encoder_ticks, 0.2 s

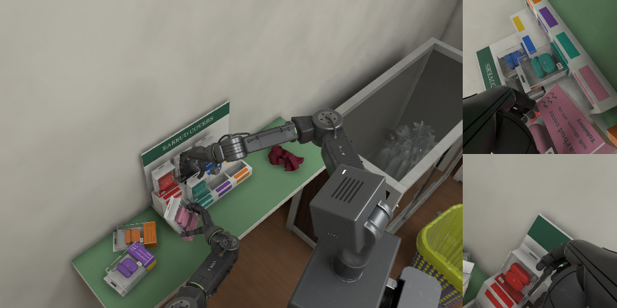R joints 87 59 -91 108 47 -51 70, 600 -214 1117, 22 19 -96, 98 -4 21, 56, tips 13 6 104, 18 74 106, 4 76 105, -10 73 102, -23 75 92. L joints 63 6 -105 88 -24 -65 29, 556 -112 988, 92 25 -30, -28 96 -8, 81, tips 12 15 101, 17 -84 106, 3 -81 106, -10 -82 102, -23 -79 90. Torso joints 834. Base. Camera 93 479 2207, 30 -57 -76, -87 -49 3
3032,2715,1013,3280,2585,1463,2849,56,13,6,104,18,74,106,4,76,105,-10,73,102,-23,75,92,2763,2116,848,3047,1777,1304,2378,81,12,15,101,17,-84,106,3,-81,106,-10,-82,102,-23,-79,90,834,0,0,2048

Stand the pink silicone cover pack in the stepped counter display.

3036,2662,1017,3285,2697,1445,2802,57,13,6,104,18,74,106,4,74,105,-10,73,102,-23,75,92,2772,2080,803,3030,1738,1313,2325,71,11,-6,106,17,-75,108,3,-73,105,-10,-77,103,-24,-79,90,834,0,0,2048
